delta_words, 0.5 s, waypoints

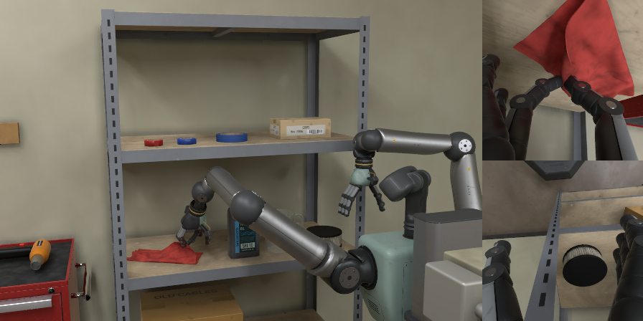R 419 434 1686, 0 100 0, -96 0 -27, 126, tips 0 -75 145, 23 74 147, 0 74 147, -23 74 147. L -204 563 1733, -30 87 38, -77 2 -64, 0, tips 0 10 146, 23 -78 145, 0 -6 148, -23 -78 145. Camera 623, 0 15 99, 100 1 0

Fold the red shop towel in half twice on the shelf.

R right 1 near 1 tipaway 0 L right 8 down 2 tipnear 1 cw 3 open 1t500471482i500501500m500541470r500500500
